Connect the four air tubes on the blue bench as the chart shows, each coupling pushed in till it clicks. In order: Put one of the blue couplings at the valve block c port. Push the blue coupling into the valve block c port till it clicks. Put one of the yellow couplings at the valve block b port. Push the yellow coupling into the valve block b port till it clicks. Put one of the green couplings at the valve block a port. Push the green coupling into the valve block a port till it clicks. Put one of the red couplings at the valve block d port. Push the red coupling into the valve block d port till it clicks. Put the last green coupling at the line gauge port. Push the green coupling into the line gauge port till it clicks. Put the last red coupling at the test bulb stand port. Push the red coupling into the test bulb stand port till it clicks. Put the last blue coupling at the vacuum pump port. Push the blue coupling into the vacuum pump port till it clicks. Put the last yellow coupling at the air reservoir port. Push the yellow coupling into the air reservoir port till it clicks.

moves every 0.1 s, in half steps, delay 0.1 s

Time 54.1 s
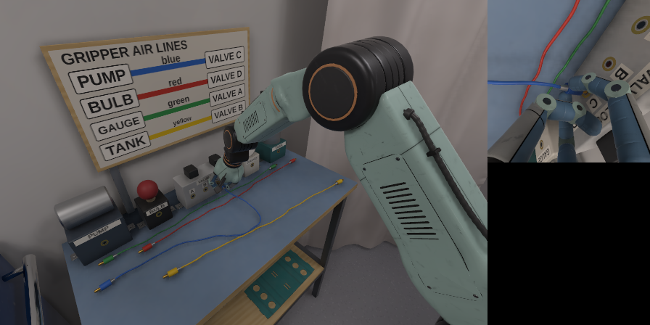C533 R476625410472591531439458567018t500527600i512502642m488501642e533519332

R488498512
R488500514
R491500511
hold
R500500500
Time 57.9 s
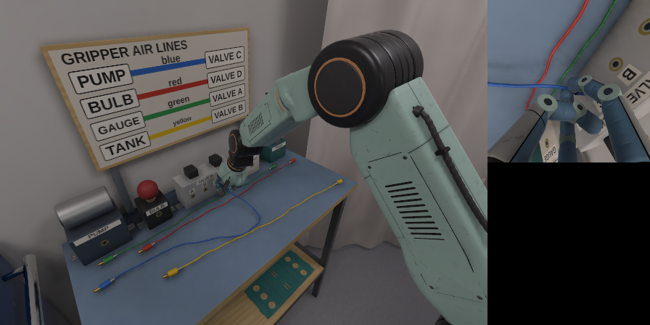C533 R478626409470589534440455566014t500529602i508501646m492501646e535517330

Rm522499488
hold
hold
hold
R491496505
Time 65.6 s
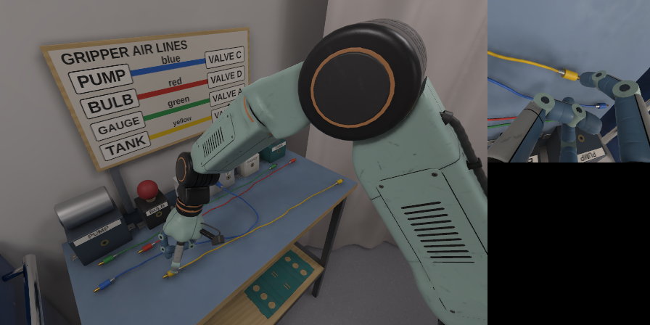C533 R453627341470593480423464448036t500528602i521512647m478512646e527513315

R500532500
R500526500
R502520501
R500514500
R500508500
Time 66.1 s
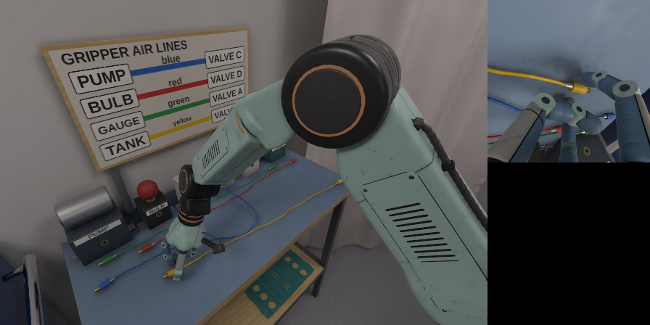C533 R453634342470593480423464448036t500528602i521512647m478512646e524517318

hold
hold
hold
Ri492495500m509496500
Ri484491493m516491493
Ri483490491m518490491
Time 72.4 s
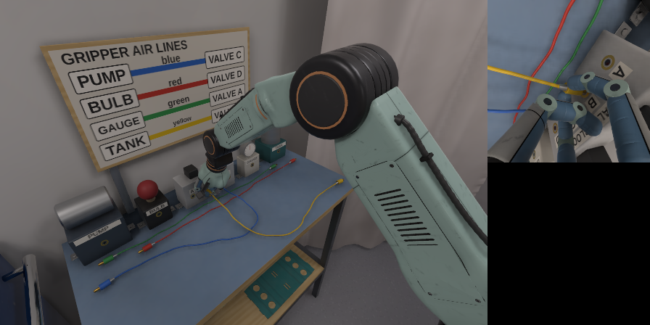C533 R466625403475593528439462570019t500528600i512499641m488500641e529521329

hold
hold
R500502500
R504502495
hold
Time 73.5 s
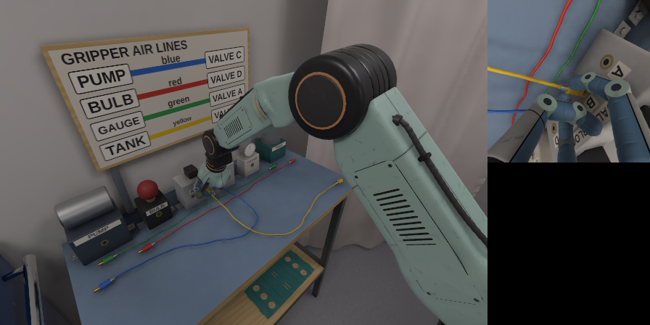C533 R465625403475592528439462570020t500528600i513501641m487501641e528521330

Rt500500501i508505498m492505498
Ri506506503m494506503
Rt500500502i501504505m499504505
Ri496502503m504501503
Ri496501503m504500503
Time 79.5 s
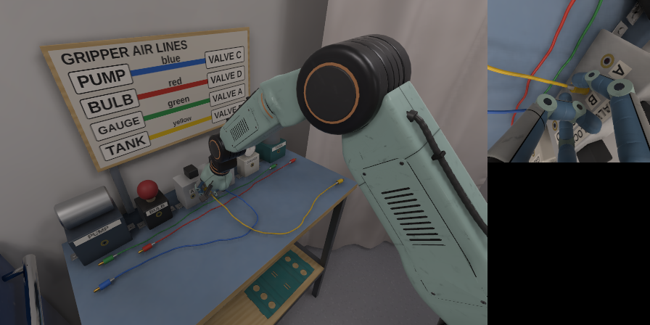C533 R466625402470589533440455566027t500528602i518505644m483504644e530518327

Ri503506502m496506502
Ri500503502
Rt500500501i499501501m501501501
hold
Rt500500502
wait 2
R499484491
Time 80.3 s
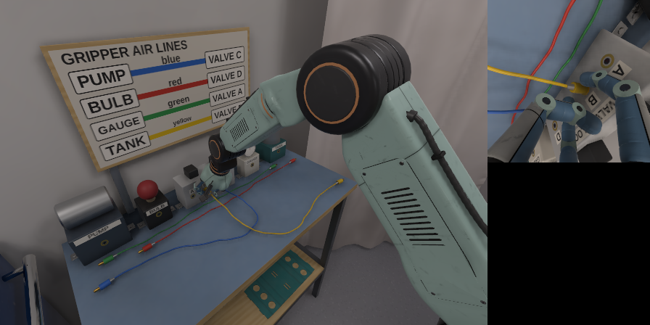C533 R466625402470589533440455566036t500528602i521512647m479512647e530518327

R496466479
R482456460
R463454443
R445460434
R435470432499502497500
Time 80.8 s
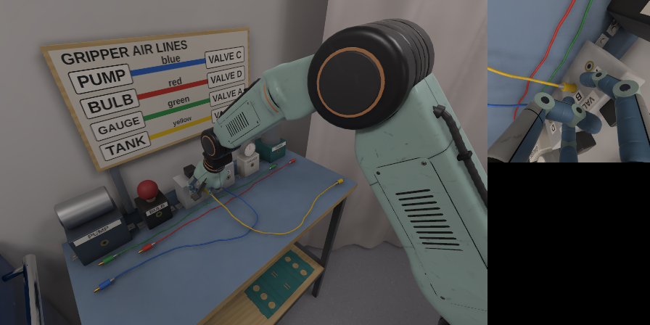C533 R462616394470589533440455566036t500528603i521512647m479512647e532513321

R427478431
R423484429
R423490431496502498500
R422494433
R419500434496500498500
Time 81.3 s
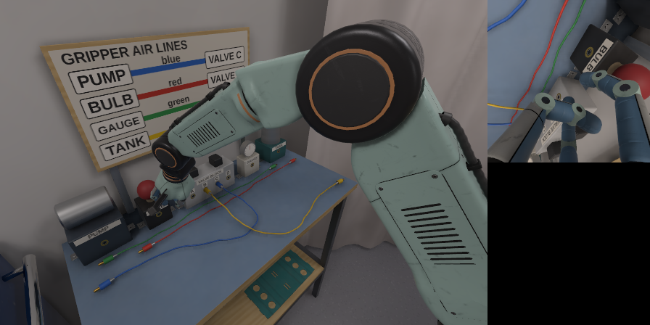C533 R443610375472590533441457568036t500528603i521512647m479512647e526514314

R417504435499500497500
R418508438499502497500
R416512437498502499500
R417520439
R421526445498500499500
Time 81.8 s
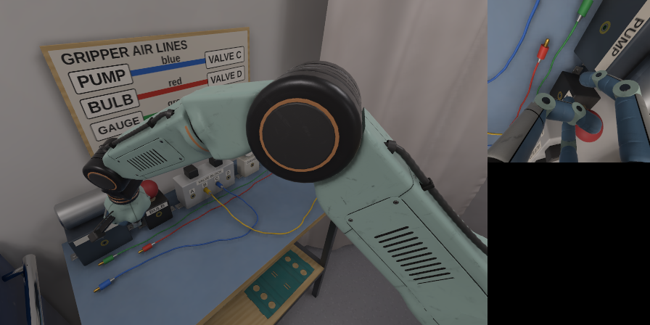C533 R420612358474591532441459570036t500528603i521512647m479512647e512523309

R434532455
R449538466
R468536478
R485530489
R494518498
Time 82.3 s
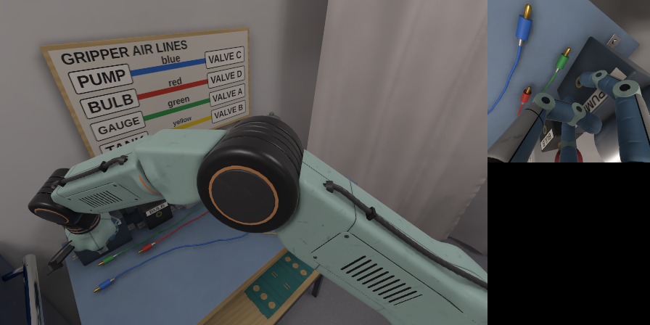C533 R405620347475592531441460570036t500528603i521512647m479512647e500536306

hold
hold
hold
R498516506499498502500
R495530511499494502500
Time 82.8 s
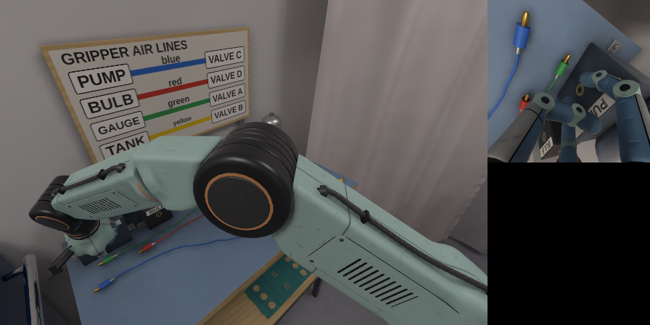C533 R404623347474592531441460570036t500528603i521512647m479512647e499537306

R496538509500494500500
R498536504500496500500
R500532500
R500528500
R500522500
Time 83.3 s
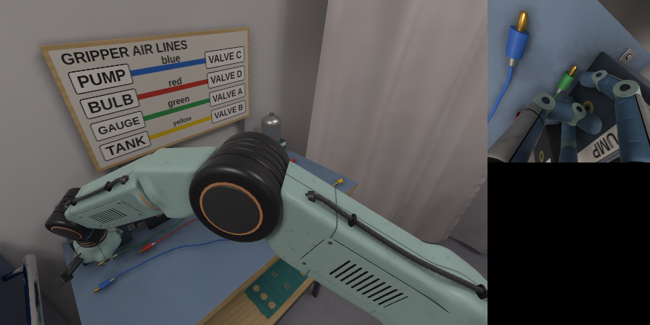C533 R403632348473592529438460568036t500528603i521512647m479512647e497541308

R501514498
R508508492
R516502483500498500500
R524500473
R528500468
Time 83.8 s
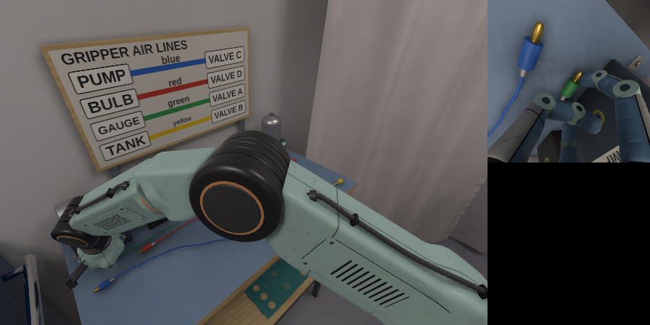C533 R405635346473592529438460567036t500528603i521512647m479512647e497541307

R527500472
R523500475
R517498479
R512496486
R504478500
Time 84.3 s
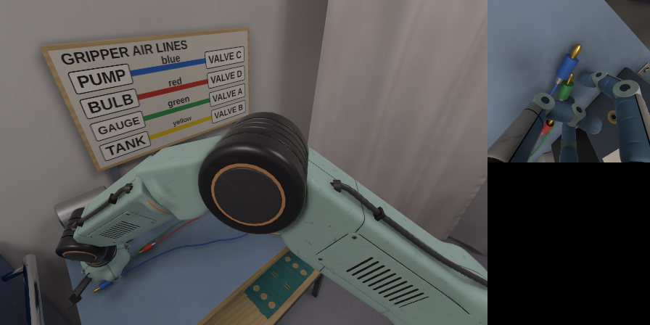C533 R411635339472592529438460567036t500528603i521512647m479512647e501534304

R501460509500496500500
R500464511500482500500
R499480508500470500500
R500492504500464500500
R500496504500462500500
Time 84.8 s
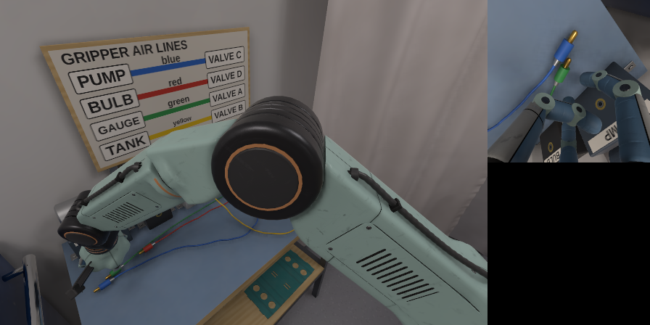C533 R411628340468591525428460557036t500528603i521512647m479512647e505529305

R500496504498460499500
R501496503498460499500
R500496504500462500500
R500496504499462502500
R500494504499460502500
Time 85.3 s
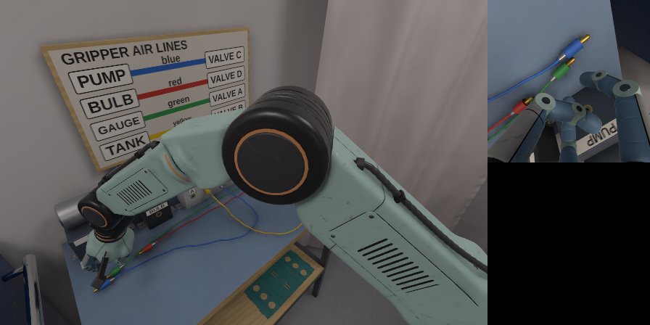C533 R411627341462592512413460528036t500528603i521512647m479512647e507528309

R500494504500460500500
R501496503500462500500
R500498504500462500500
R500496504500462500500
R500496504500460500500
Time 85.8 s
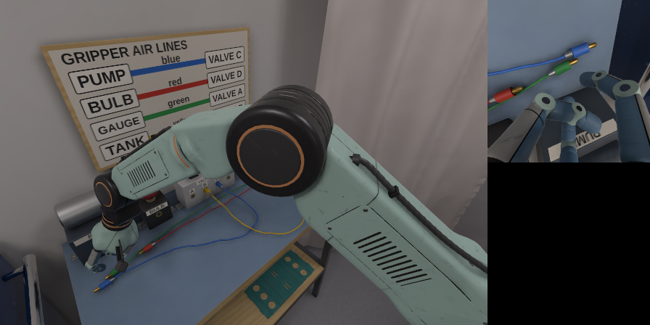C533 R412626342460592498409460495036t500528603i521512647m479512647e508529313

R501496503498460499500
R500496504498460499500
R500496506499462502500
R500496504499462502500
R500496504500462500500
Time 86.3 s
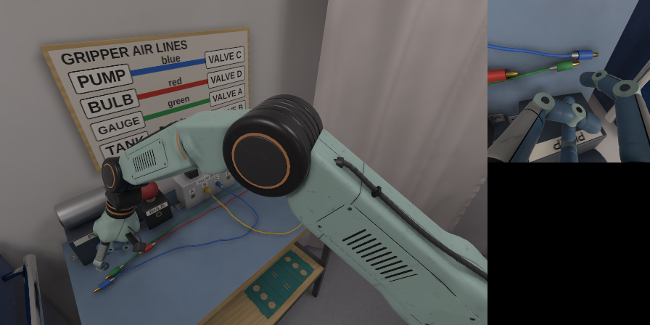C533 R412624342463591484416460463036t500528603i521512647m479512647e507533317

R500498504500462500500
R498496504500462500500
R500496504500462500500
R500498506500466500500
R500498506500470500500
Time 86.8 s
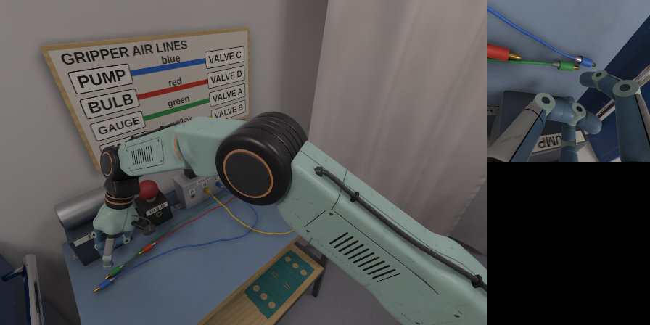C533 R412623343471592472435460435036t500528603i521512647m479512647e504540321

R502498505500478500500
R501498507499484502500
hold
hold
hold
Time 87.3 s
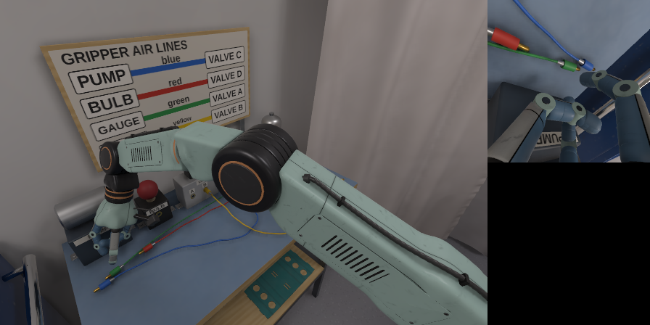C533 R412623345476591468446460426036t500528603i521512647m479512647e501546323

R504514495501500498500
R509530493
R507538494
R503536497
R503532499
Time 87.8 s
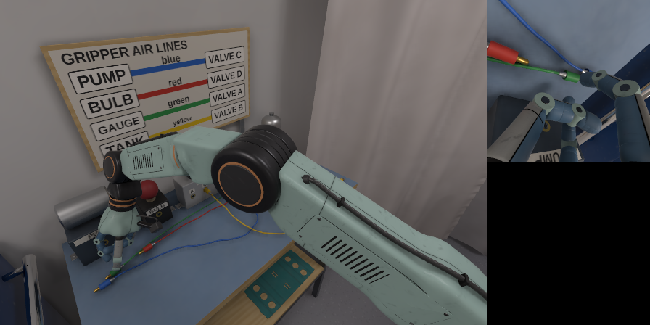C533 R414629343476592468446460426036t500528603i521512647m479512647e501546323

R500526500
R500520500
R500514500
R500508500
hold
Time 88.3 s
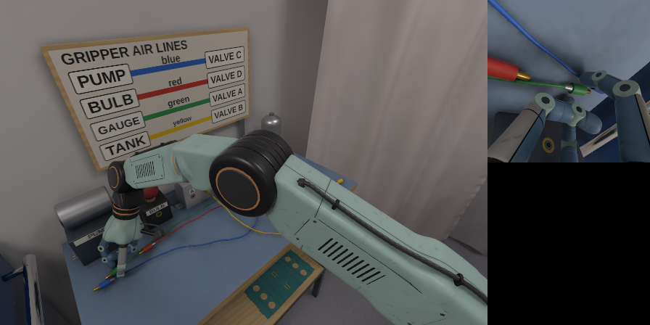C533 R414635343476592468445460426036t500528603i521512647m479512647e500548324

hold
hold
Ri491495500m509495500
Ri484491493m517490492
Ri483490491m518490491
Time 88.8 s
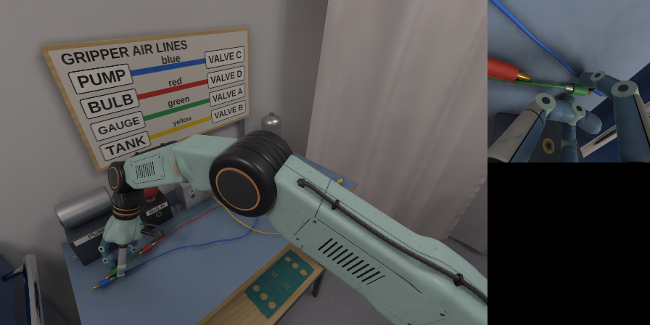C533 R414635343476592468445460426030t500528603i518510647m482510647e500548324

Ri483490490m517490490
Ri482493489m518493489
Ri481496489m519496489
Ri481498489m519498489
Rt500500499
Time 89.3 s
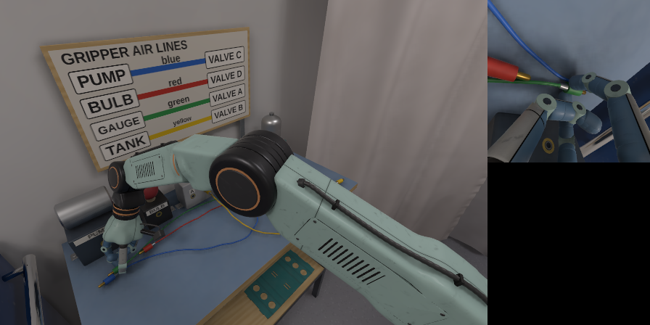C533 R414635343476592468445460426019t500528603i513502643m488501643e500548324

Rt500500498m518499490
hold
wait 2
R507484494
R515464489
R531440489500506500500
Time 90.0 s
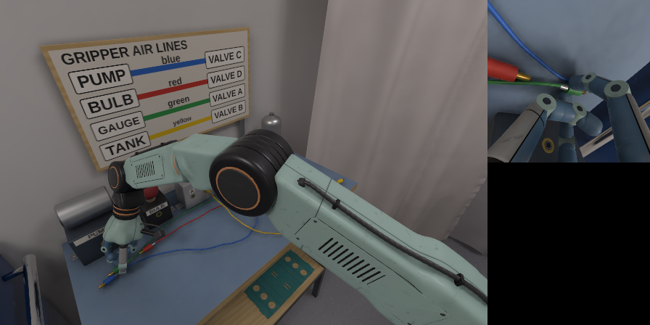C533 R414634343476592468445460426019t500528601i512502643m488501643e501547323

R544426492499514497500
R548430498499524497500
R546444504500532500500
R543460507500536500500
R538468512501540498500
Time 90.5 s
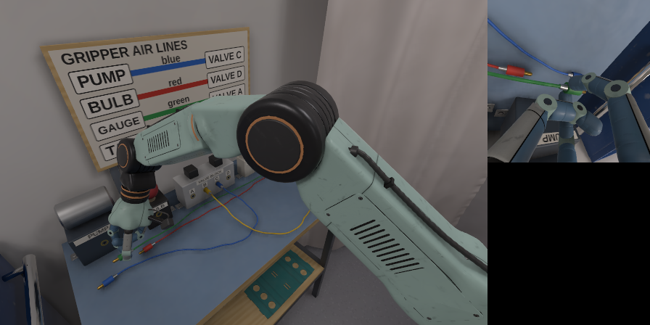C533 R425617342471592472434460437019t500528601i512502642m488501643e513527319

R536474513499540497500
R533478514501538498500
R532480516501538498500
R532480516500538500500
R534482518500538500500
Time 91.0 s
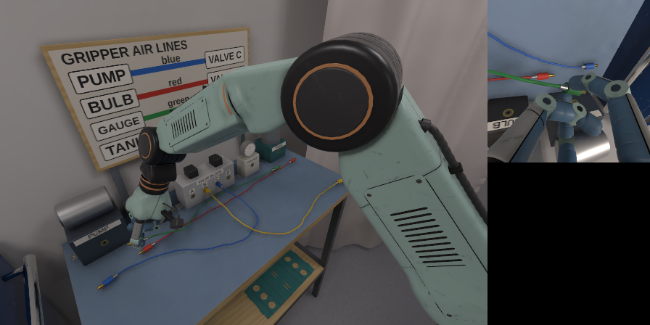C533 R434610345464592485415460465019t500528601i512502642m488501643e524515314

R535484521501538498500
R532486522501538498500
R532486522501540498500
R532488522501538498500
R533490525500538500500
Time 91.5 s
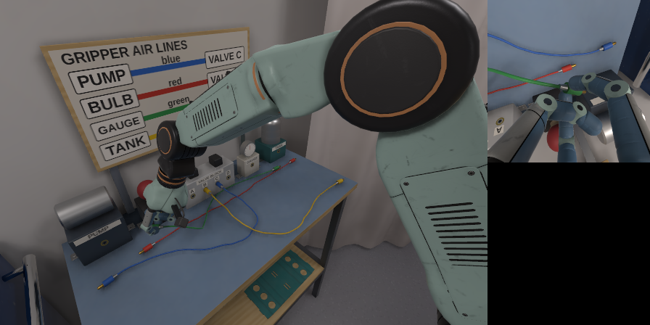C533 R443606351460592499408460498019t500528601i512502642m488501643e533508310

R532492528500538500500
R530494528501538498500
R530496528501538498500
R527496529501538498500
R526496530501540498500
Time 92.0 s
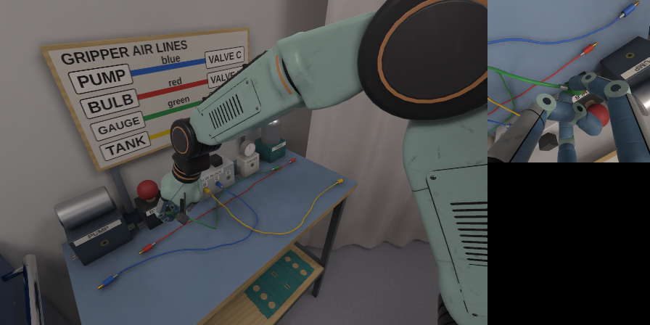C533 R452604359463592513413461530019t500528601i512502642m488501643e538505308

R527498533501540498500
R530498538502540501500
R529500545502538501500
R530506562501534498500
R526514578501528498500
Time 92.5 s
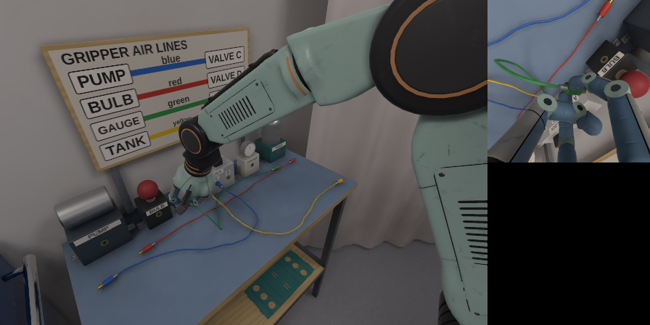C533 R460603369469592526430460559019t500528601i512502642m488501643e540504308

R514520582500518500500
R498522573
R488518554
R484514534
R489508517
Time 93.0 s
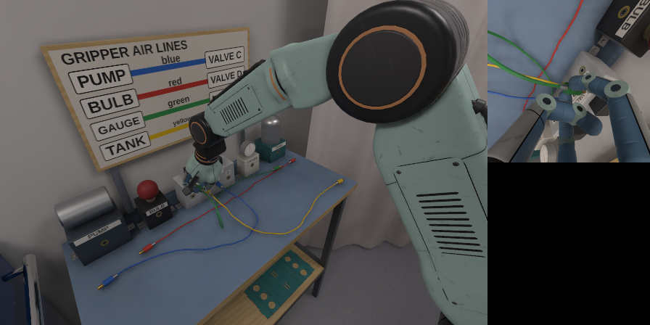C533 R462608388474592529439461569019t500528601i512502642m488501643e534510317

hold
hold
hold
R501524498502498501500
R501550498504496502500
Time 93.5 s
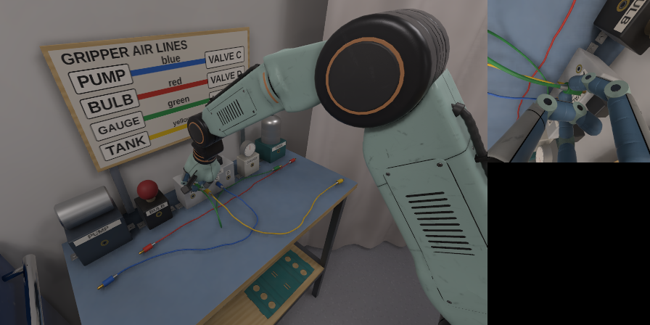C533 R461609390474592529439461568019t500528601i512502642m488501643e533512318

R501566498505496504500
R497566501505494504500
R492548508503496503500
R488530512
R488512514
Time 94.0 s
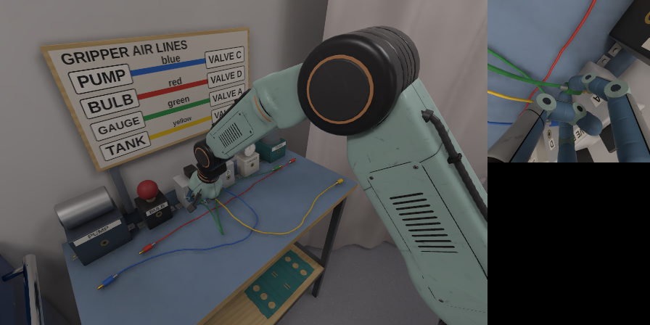C533 R460624391470590531437457565019t500528601i512502642m488501643e529516322

R488504512
R489500511
R489500511
R489500511
R491500511
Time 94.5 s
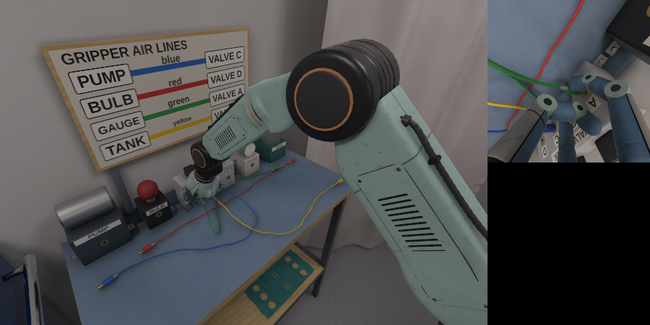C533 R457625394470590531437457565019t500528601i512502642m488501643e526519325

R488500514
R488500514
R491502511
R495500507
R500500500
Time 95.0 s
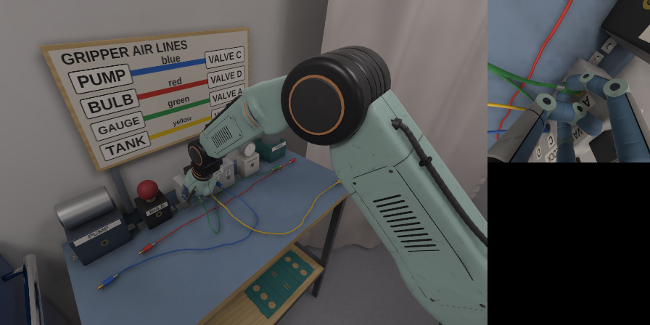C533 R455625396470590531437457565019t500528601i512498640m488498641e525521326

R504500495
hold
hold
hold
Ri508505499m492505499
hold
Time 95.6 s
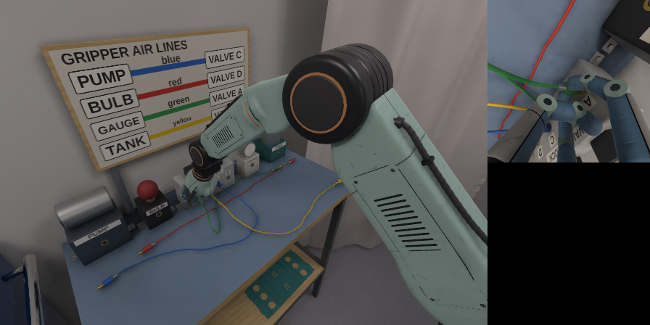C533 R456625396470590531437457565019t500528601i512500641m488500642e526520326

R500500500i508504498m492505498
Rt500500501i510506500m490506500
Ri503505504m497505504
Rt500500502i497504504m502503504
Rt500500501i494501503m506501503
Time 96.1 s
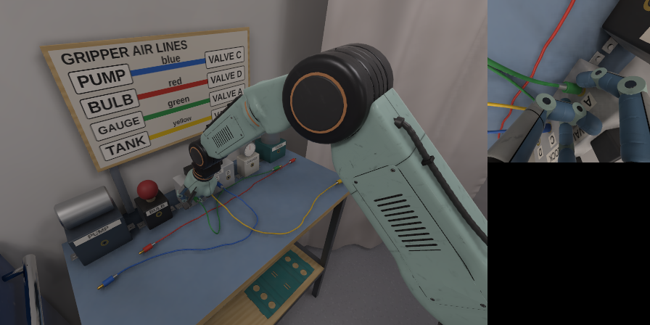C533 R456625396470590531437457565035t500528601i523507640m477508641e526520326

Ri496501503m503501503
Ri499501503m501501502
Rm500501502
hold
hold
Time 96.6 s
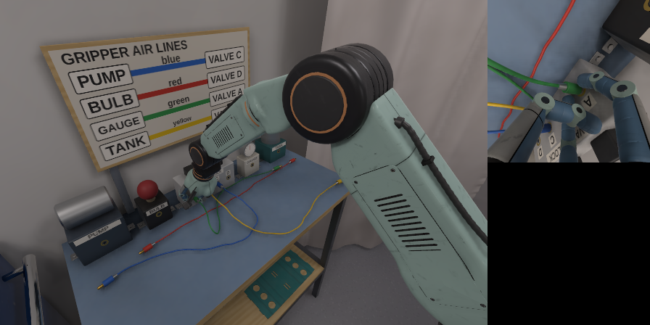C533 R456625396470590531437457565032t500528602i518510646m481510646e526520326

R506502492502502501500
R513502484502504501500
R517502481501506503500
R513502484501506503500
R508502490
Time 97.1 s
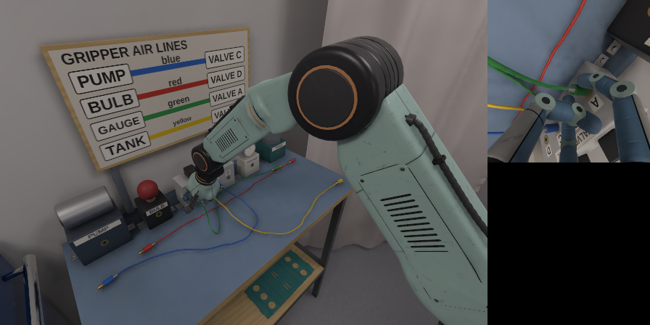C533 R458626392470589533440455566031t500528602i518510646m481510647e527518324

hold
hold
R500500500
Ri492495501m508496500
Ri489494498m512494498
Ri488493497m512493497
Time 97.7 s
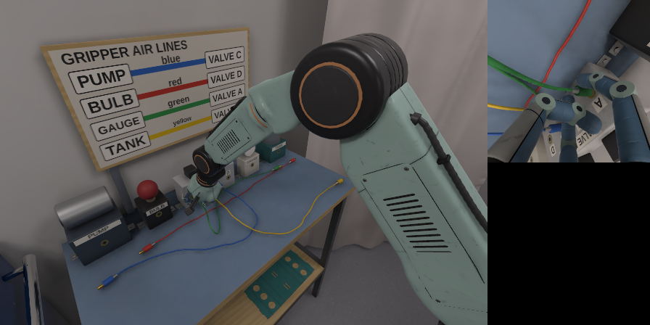C533 R459626392470589534440455566030t500528602i517510647m483510647e528517323

Ri489494496m511494496
Ri488493494m511494495
Ri486494493m514493493
hold
Ri487496494m513496494
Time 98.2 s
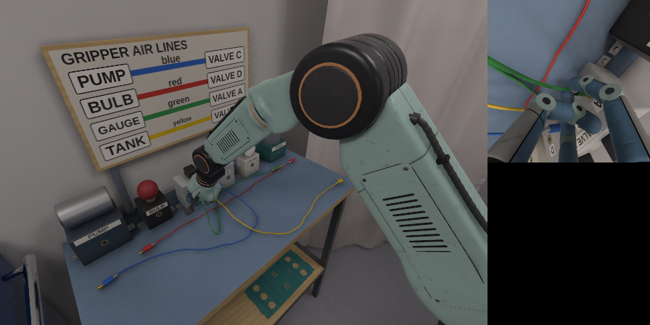C533 R459626392470589534440455566016t500528602i509503646m491503646e527517323

Ri487497494
hold
hold
hold
R496496505
R491494511
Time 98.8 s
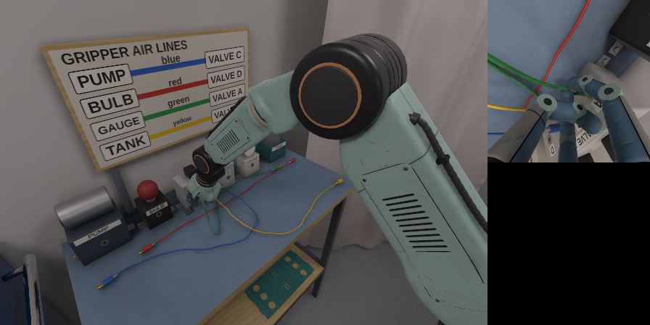C533 R459626392470589534440455566015t500528602i509502646m491502646e527517323

R488496514
R485498515
R484498517
R483498521
R483498521
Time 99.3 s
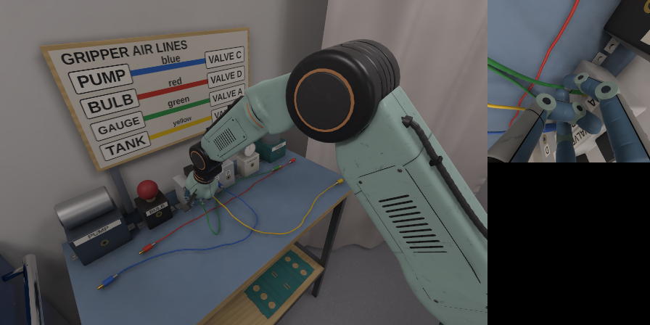C533 R456625394470590533440456567017t500528602i509494644m492494644e526519324

R483498521i487508497m512508497
R481498520t500500498i487508497m513508497
R482498518
R484496517
R486498518
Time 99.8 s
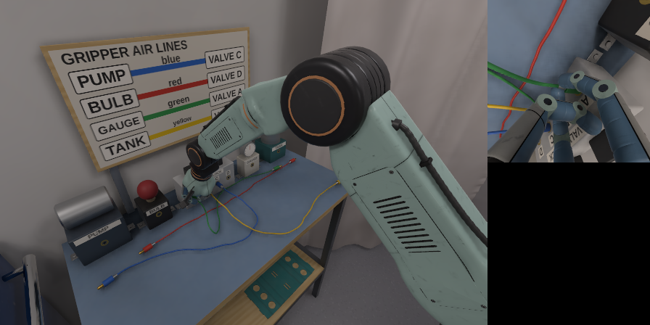C533 R455625397471590533440456567022t500528601i509489642m491488642e525521326

R487500516
R487502516
R486500514
R486500512
R494500504
R504498495
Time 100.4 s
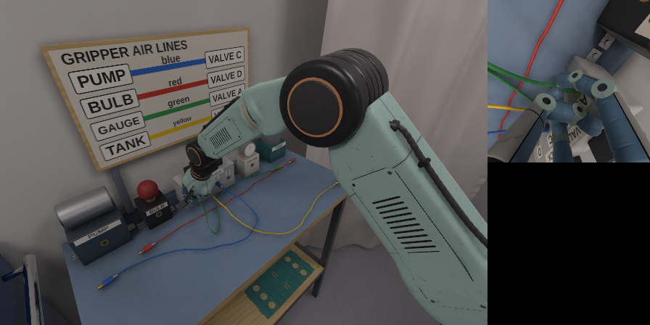C533 R454625397471590533440456567025t500528600i509487641m492486641e524522326

R509500489
R512500486
R508500490
hold
Rt500500501i487499493m514498493
